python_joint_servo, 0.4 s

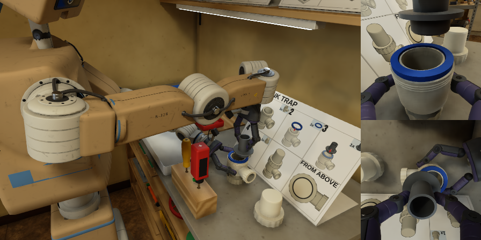R joints 81 -10 9 15 -65 -101 -17, 533 -136 170, 0 0 -100, 0 100 0, 28, tips 0 -21 145, 0 23 146. L joints 42 -5 -47 41 -26 9 108, 537 -114 60, 46 -85 -26, -88 -48 0, 62, tips 0 42 146, 0 -36 146. Torso joints 572. Base. Camera 63 -688 624, 36 81 -47, 91 -41 -1
right.servo_j([1.411, -0.175, 0.149, 0.255, -1.142, -1.763, -0.288])
right.gripper.move(0.028)
right.move_thumb(0.000, -0.021, 0.145)
right.move_index(0.000, 0.023, 0.146)
left.servo_j([0.735, -0.087, -0.812, 0.714, -0.448, 0.155, 1.877])
left.gripper.move(0.062)
left.move_thumb(0.000, 0.042, 0.146)
left.move_index(0.000, -0.036, 0.146)
torso.move(0.572)
base.move(0.000, 0.000, 0.000)

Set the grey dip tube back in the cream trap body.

right.servo_j([1.376, -0.214, 0.079, 0.286, -1.003, -1.711, -0.378])
right.gripper.move(0.013)
right.move_thumb(0.000, 0.006, 0.132)
right.move_index(0.000, -0.018, 0.123)
left.gripper.move(0.047)
left.move_thumb(0.000, 0.009, 0.138)
left.move_index(0.000, 0.010, 0.128)
